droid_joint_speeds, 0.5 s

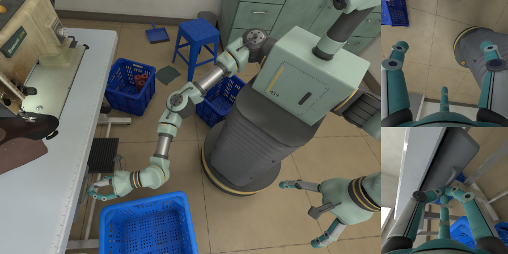R joints 64 16 -82 47 9 -79 -54, 792 -314 19, 78 -59 -20, -16 13 -98, 0, tips 0 -6 146, 6 5 147, -7 4 147. L joints 120 47 -96 112 -106 119 -64, 420 223 250, 0 0 -100, 0 -100 0, 142, tips 0 82 147, 71 -41 147, -71 -41 147. Torso joints 143. Camera 718 2 734, -44 -29 -85, -67 74 10

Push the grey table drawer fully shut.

[0.02, -0.02, -0.02, -0.11, -0.02, 0.11, -0.02, 0.78, 0.000, 0.044, -0.033, -0.054, -0.030, -0.054, 0.053, -0.031, -0.052, 0.00, 0.00, 0.00, 0.00, 0.00, 0.00, 0.00, 0.00, 0.000, 0.000, 0.000, 0.000, 0.000, 0.000, 0.000, 0.000, 0.000, 0.000]
